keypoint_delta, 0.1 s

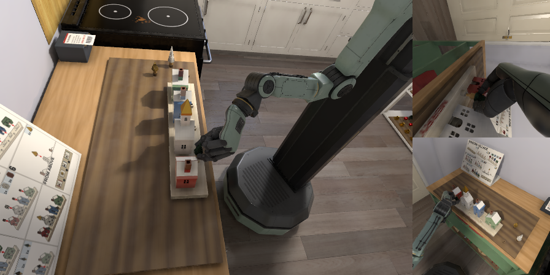R 74 599 421, -78 63 -8, 12 2 -99, 12, tips 21 34 148, 21 76 150, 8 54 76, -13 52 68. Base. Camera 695, 12 78 61, 99 -15 0

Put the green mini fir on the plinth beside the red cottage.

R501501499502500489499500512t499507499i501493499m500500500r500500500 B500500500
